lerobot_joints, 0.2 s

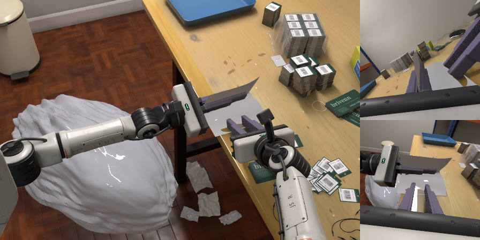R joints -53 130 41 83 -16 25 -56, 679 -242 17, 66 57 -49, 65 -76 0, 28. L joints 81 -13 -84 31 -107 -4 -16, 760 -219 34, 72 -70 1, -64 -67 -37, 2. Torso joints 20. Camera 27 -380 775, 60 27 -75, 41 -91 0
{"right_j1.pos": -53.1, "right_j2.pos": 130.0, "right_j3.pos": 41.5, "right_j4.pos": 82.8, "right_j5.pos": -16.2, "right_j6.pos": 24.5, "right_j7.pos": -56.1, "right_grip.pos": 22, "left_j1.pos": 81.3, "left_j2.pos": -12.8, "left_j3.pos": -83.7, "left_j4.pos": 31.1, "left_j5.pos": -107.1, "left_j6.pos": -3.6, "left_j7.pos": -16.1, "left_grip.pos": 1, "t1.pos": 19.9}

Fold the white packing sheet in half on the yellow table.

{"right_j1.pos": -53.2, "right_j2.pos": 130.3, "right_j3.pos": 41.2, "right_j4.pos": 82.6, "right_j5.pos": -16.3, "right_j6.pos": 24.9, "right_j7.pos": -56.0, "right_grip.pos": 22, "left_j1.pos": 76.6, "left_j2.pos": -13.7, "left_j3.pos": -64.1, "left_j4.pos": 33.0, "left_j5.pos": -106.7, "left_j6.pos": 4.1, "left_j7.pos": -39.0, "left_grip.pos": 25, "t1.pos": 19.4}
